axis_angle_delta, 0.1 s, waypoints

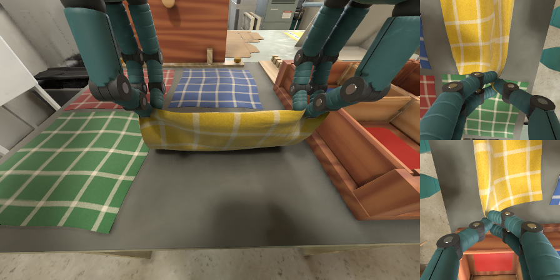R 330 -124 123, 0 0 -100, 100 2 0, 0, tips 0 -5 145, 12 5 146, -12 7 147. L 335 77 124, 0 0 -100, -100 -2 0, 0, tips 0 13 143, 12 2 144, -12 3 144. Base. Head 0 48. Camera 186 0 218, 67 0 -74, 0 -100 0

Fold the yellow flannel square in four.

right position: -1.0 -0.1 -0.8; rotation: 0.45 0.23 -0.86 0.1; thumb: 0.0 2.4 -1.5; index: 0.0 -1.8 -1.0; middle: 0.0 -2.0 -1.0
left position: -1.0 0.0 -0.9; rotation: -0.75 -0.46 0.47 0.5; thumb: 0.0 -1.7 -0.8; index: 0.0 1.4 -0.8; middle: 0.0 1.3 -0.7
base: 0.0 0.0 0.0
